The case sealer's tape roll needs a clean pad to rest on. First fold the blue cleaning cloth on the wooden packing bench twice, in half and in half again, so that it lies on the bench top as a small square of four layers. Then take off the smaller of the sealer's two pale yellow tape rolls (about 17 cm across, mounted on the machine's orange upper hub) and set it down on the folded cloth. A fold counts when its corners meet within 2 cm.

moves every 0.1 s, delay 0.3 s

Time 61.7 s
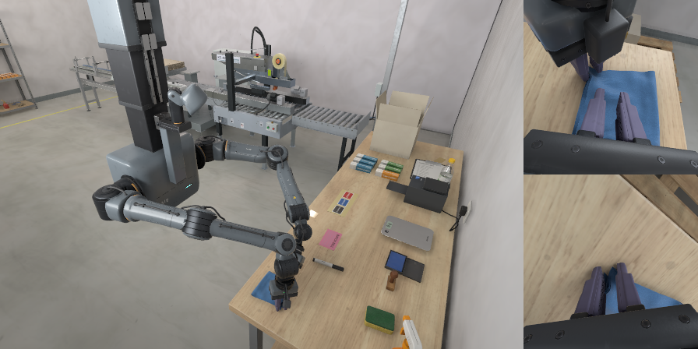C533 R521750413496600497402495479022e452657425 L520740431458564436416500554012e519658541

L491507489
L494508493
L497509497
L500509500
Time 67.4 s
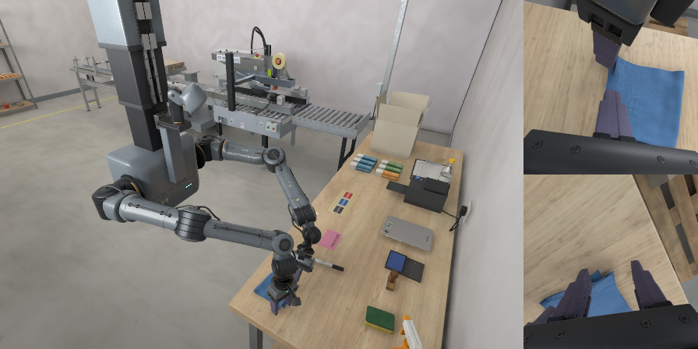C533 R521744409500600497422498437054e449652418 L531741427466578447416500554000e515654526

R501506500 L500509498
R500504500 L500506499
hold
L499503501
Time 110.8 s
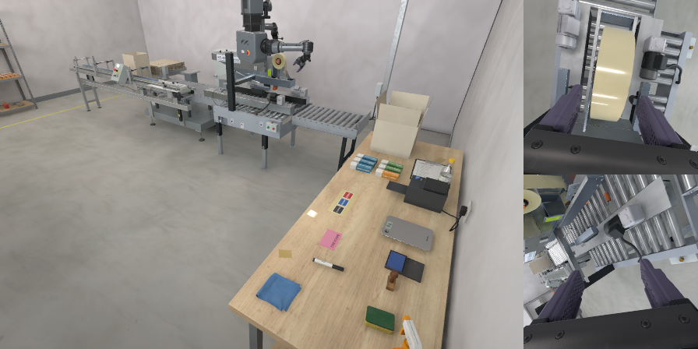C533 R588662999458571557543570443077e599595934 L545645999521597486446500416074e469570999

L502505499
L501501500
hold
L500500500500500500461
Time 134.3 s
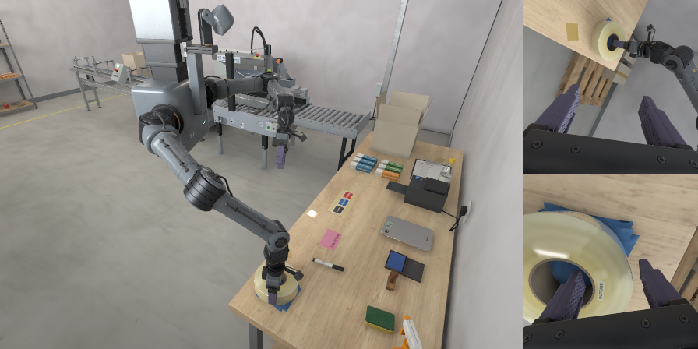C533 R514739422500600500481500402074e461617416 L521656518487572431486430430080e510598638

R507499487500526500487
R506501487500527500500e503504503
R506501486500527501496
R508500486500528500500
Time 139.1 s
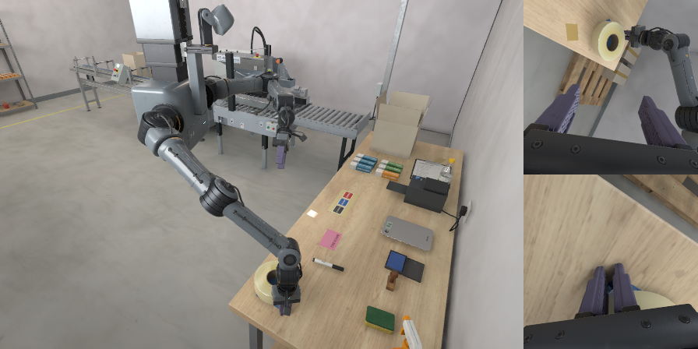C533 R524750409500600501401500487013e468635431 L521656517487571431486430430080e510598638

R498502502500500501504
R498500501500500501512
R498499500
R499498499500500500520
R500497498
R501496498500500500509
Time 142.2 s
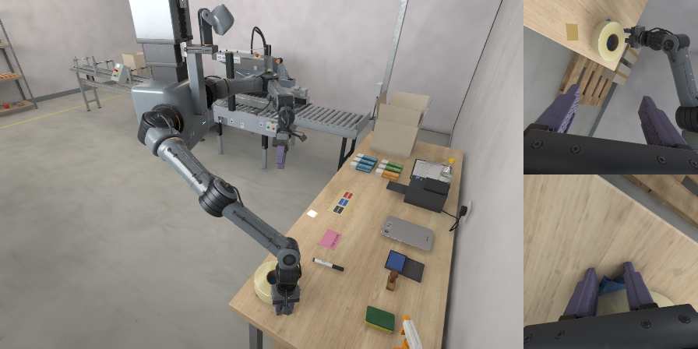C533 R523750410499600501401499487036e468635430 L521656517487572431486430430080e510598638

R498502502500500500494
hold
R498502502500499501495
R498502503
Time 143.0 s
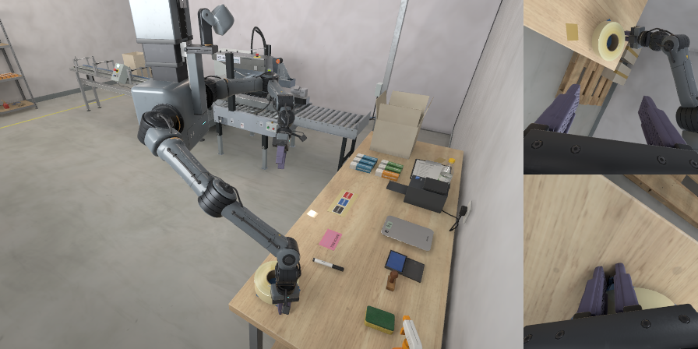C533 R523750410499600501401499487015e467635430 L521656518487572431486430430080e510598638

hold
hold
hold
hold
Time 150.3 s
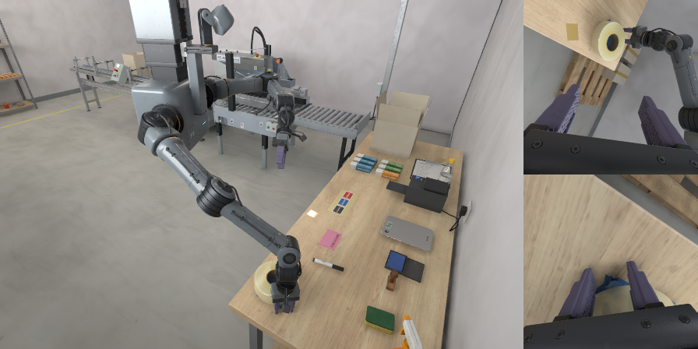C533 R523747409499600500401499487050e467633428 L521656518487572431486430430080e510598638

R501495497
hold
hold
hold
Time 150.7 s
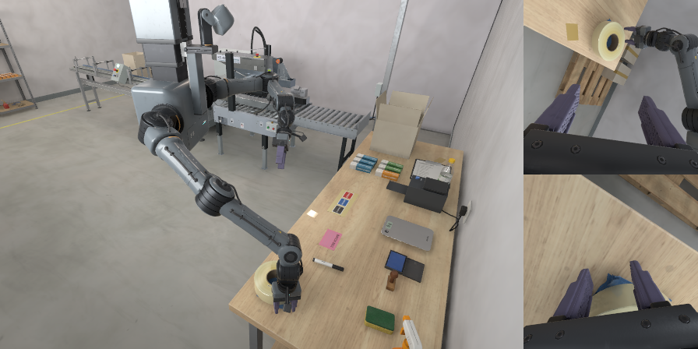C533 R523744407499600500401499487052e466630426 L521656518487572431486430430080e510598638

R499495499500500500505
R498489497500500500509
R498481494
R496476494500499500512
R491474495e485477479
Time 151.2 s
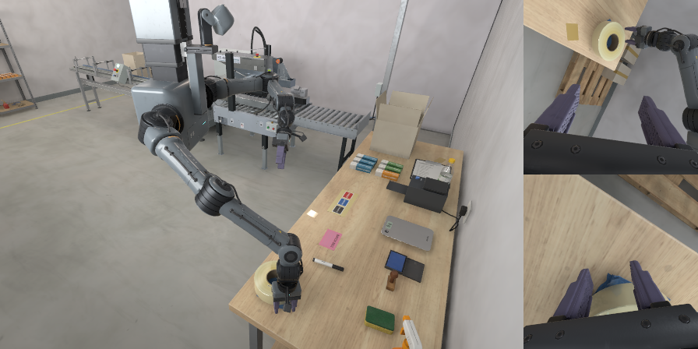C533 R523742407499600500401499487052e466629425 L521656518487572431486430430080e510598638

R486474497500498500504
R479476499500496500500
R474478501501495500504
R471479502501494500500
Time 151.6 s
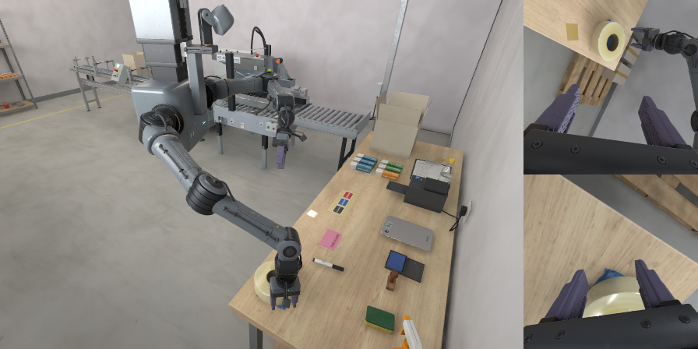C533 R521732405499600500401499486064e461622417 L521656518487571431486430430080e510598638

R472480502500494500500
R473481503500494500500
R475482503500495500500
R480486502500496500500
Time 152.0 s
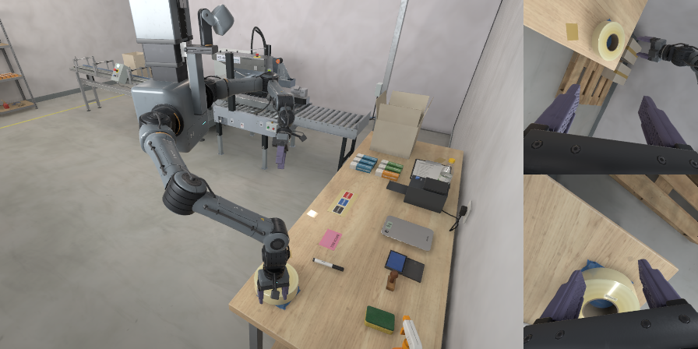C533 R510722405500600500402500479072e448613406 L521656518487571431486430430080e510598638

R488491501501497500500
R494496501
R498499500
hold
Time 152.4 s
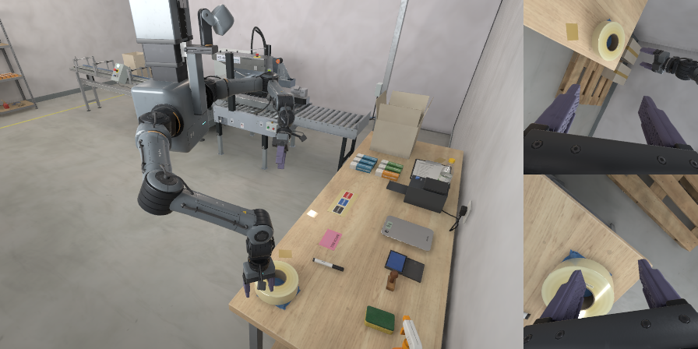C533 R499714405500600500404500471072e436608400 L521656518487571431486430430080e510598638

hold
hold
hold
hold
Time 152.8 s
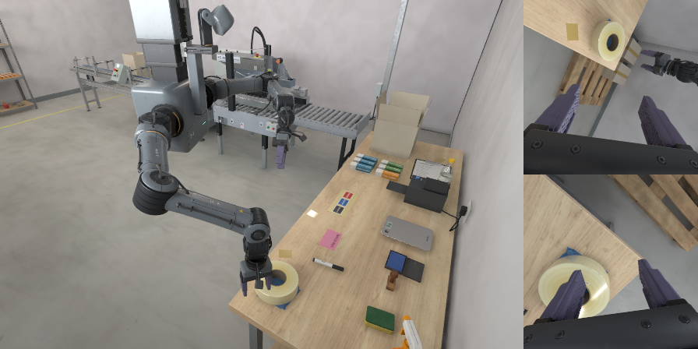C533 R498713406500600501405500470072e434608400 L521656518487572431486430430080e510598638

hold
hold
hold
hold
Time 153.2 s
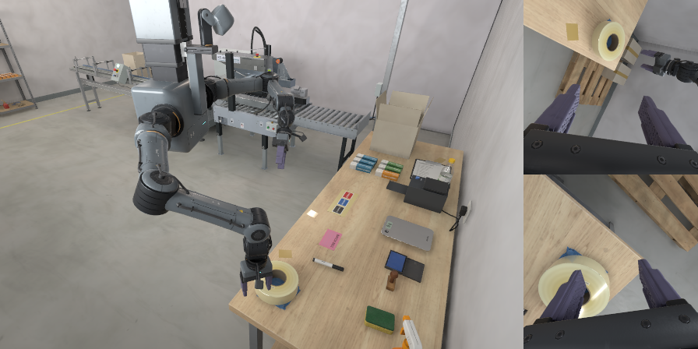C533 R498713406500600501405500470072e434608400 L521656518487572431486430430080e510598638

hold
hold
hold
hold
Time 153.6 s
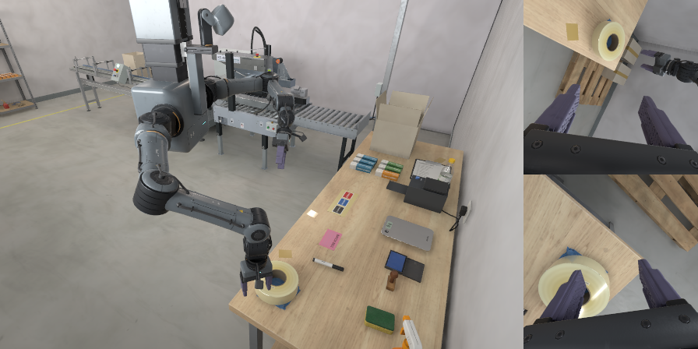C533 R498713406500600501405500470072e434608400 L521656518487572431486430430080e510598638

done
